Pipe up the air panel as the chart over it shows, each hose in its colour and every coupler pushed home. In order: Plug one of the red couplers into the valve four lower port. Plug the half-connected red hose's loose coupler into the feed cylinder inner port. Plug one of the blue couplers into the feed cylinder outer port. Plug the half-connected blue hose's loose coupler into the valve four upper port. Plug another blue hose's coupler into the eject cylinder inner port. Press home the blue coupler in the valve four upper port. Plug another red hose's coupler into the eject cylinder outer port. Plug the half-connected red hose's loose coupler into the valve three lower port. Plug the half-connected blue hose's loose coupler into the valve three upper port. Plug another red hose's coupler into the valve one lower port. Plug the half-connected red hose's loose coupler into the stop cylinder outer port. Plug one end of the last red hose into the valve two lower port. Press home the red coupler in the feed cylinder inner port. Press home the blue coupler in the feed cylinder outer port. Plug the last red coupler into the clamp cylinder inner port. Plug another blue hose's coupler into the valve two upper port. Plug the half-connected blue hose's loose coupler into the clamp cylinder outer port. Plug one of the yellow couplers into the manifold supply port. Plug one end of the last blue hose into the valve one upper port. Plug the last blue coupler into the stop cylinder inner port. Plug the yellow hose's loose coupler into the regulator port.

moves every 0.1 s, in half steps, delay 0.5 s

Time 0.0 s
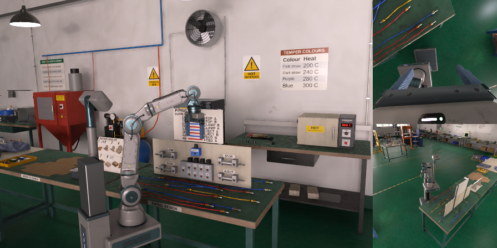C510 R511590643499600501557501418110e431570644

hold
B503500505
B510500517
B521501534
B531501550
R503500505 B538502562
R500500504 B543503569
B546503574
B545503571
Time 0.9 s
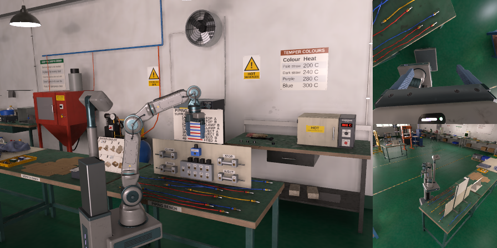C510 R512590647500600501559501420110e432570645

B542503566
B536502558
B528501543
B518501528
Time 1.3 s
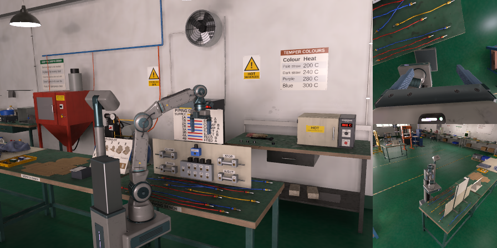C510 R521590677499600501573501432110e442570658

R499500494
R501500494
hold
hold
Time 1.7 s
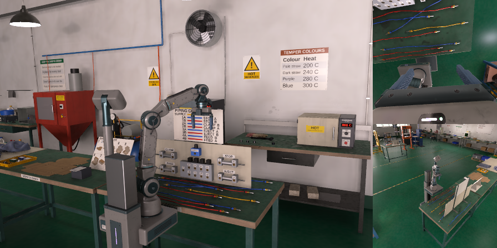C510 R524590708499600500584501446110e450570676

R501500504
hold
hold
hold
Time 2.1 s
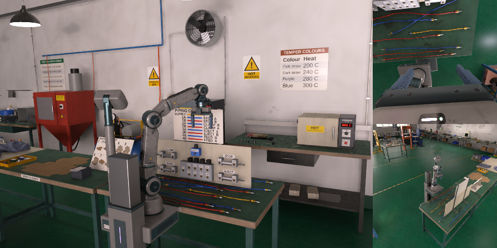C510 R524590712499600500586501449110e452570680

E491502
E468506
E436512
E409517
E400519
E412517
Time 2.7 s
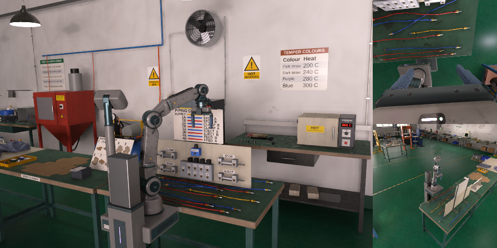C510 R524590713499600500586501449110e452570680

E442511
hold
hold
hold
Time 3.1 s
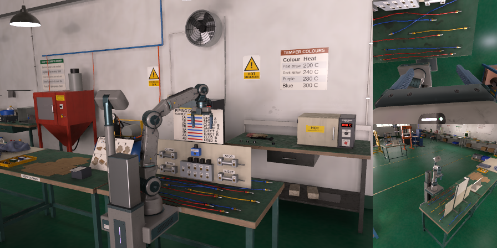C510 R524590713499600500586501449110e452570680

hold
hold
hold
R512506498500500497494
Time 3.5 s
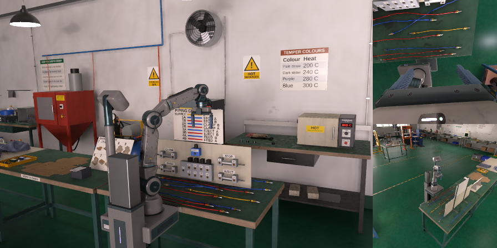C510 R524590713499600500586501449110e452570680

R525514495503500495487
R543526495505498490500
R558534498507496489494
R575544499507496486500
R588550499509496482493
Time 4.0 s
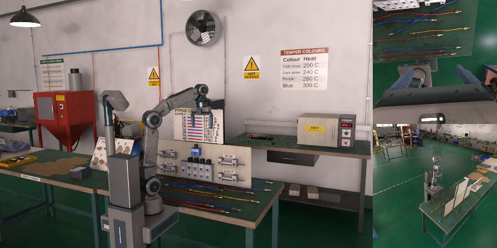C510 R524590713499600500586501449108e452570680

R592554498510496481500
R594554499510494481494
R595554501510494481500
R593554502509494479494
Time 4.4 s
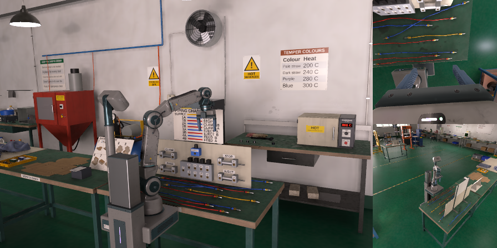C510 R534596712506600504587497451091e453570681

R591552502509496479500
R588552504510496481493
R587552507510496481500
R587552510510494481494
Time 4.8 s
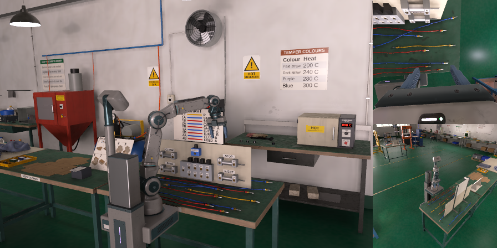C510 R553607712518598511588489454078e459571683

R588554514507494481500
R589556516507494481494
R588554520510494481500
R585550523510494481493
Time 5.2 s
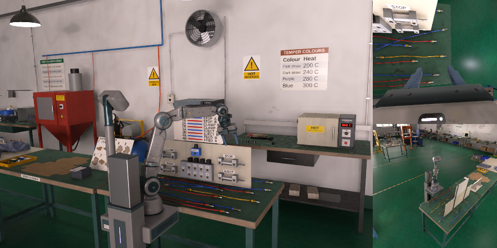C510 R572618712530594518587481456065e467573686

R583550524509494482500
R583554527509494482500
R583554527509494482500
R581552531509494482500
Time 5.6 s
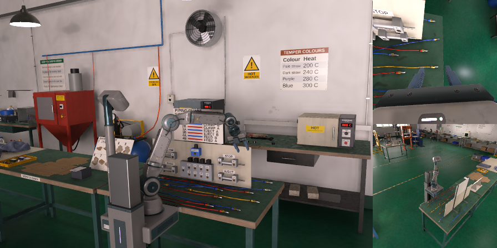C510 R590630715541588525586472458053e477576690

R578552533509494482500
R575554536509494482503
R573556543509492482500
R571558550507492484500
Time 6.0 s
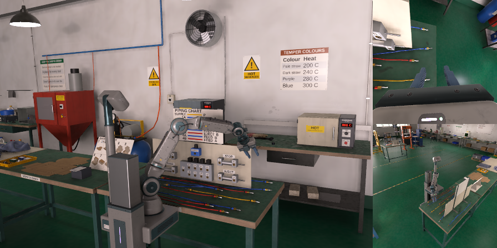C510 R608641720550581532584464460046e490583692

R571558553507494484496
R569554554507494484500
R568552555507494484500
R563550556507492484500
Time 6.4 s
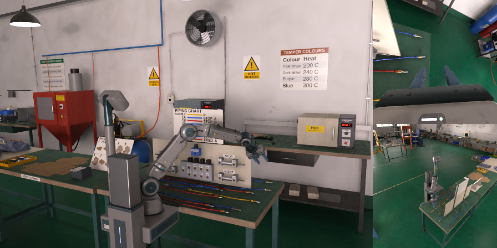C510 R624652726557572539581457461049e503592692

R555542553507494486500
R546532542505496488500
R533520533504496492500
R521512522
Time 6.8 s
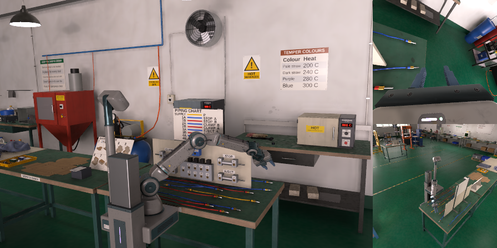C510 R638664737563564545578449463045e516605693

R509504511
R501500504502500499500
R500500500
hold
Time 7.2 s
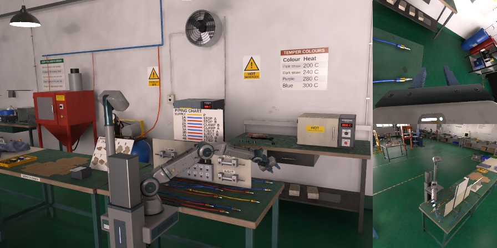C510 R649673746566557549575444464045e526621696

R500500500500500500503
R496498495501504502500
R492498488503508503500
R486500480502514506500
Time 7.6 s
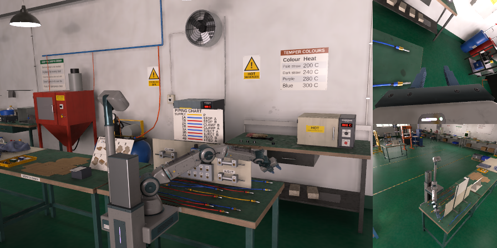C510 R651674748566556550574444464045e528627697

R478502474503520510500
R473500468505526512500
R471500462506530513500
R467504465507532515500
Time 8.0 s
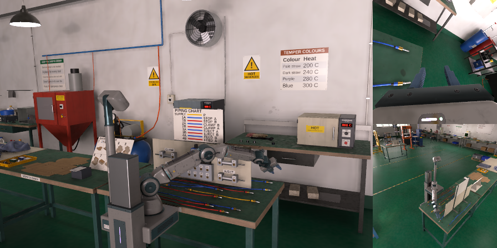C510 R651673748567556549574444462048e528626697

R464506467506532516500
R463508471506532516500
R461510473507532515500
R461514475507532515500
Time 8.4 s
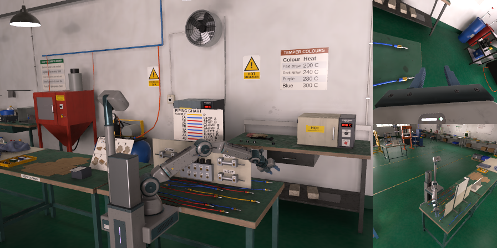C510 R646674742570559541571451449048e524618698

R459514480507532515500
R457518484509532514500
R457520484509532514500
R457522486509532514500
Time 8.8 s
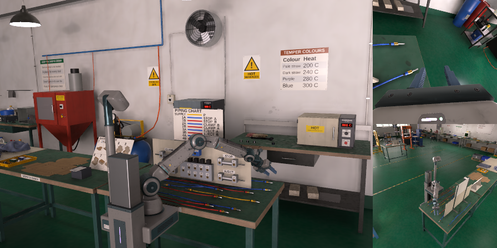C510 R639675735571565528562461432048e516609704

R457522492509532514500e468508558
R453522498509532514500
R453522500509532514500
R453524503509532514500
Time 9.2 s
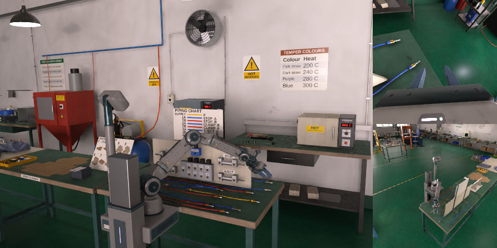C510 R630678731569570516548472417048e509606713

R453528506510532512500
R451530510510532512500
R451534513510532512500
R451534520511532509500
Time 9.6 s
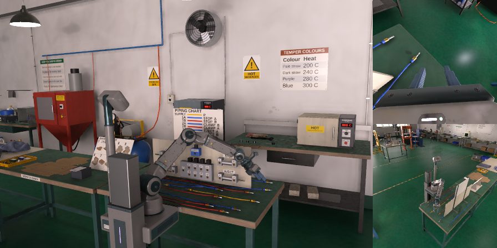C510 R621683730565576506529482406048e502606724

R451532526511530509500
R455530525511526509500
R464528520509522508500
R475520516507516505500
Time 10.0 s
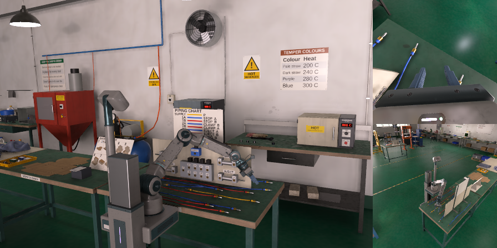C510 R611688731558581497508491401048e496609734

R483510511503510503500
R491506505
R497502500500502500500
hold
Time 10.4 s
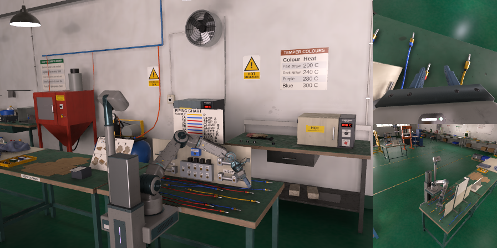C510 R601695736551585493488499401048e490613742

hold
hold
hold
hold
